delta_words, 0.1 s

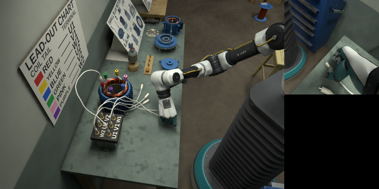R 148 892 581, 21 98 -1, 11 -4 -99, 13, tips 17 26 107, 17 66 108, 6 44 74, -10 40 66, -22 39 60. Base. Camera 911, 0 77 64, 100 0 0

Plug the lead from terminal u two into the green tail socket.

R left 1 up 15 cw 1 close 1t500501500i500501500m500500500r500501500l500500500 B500500500
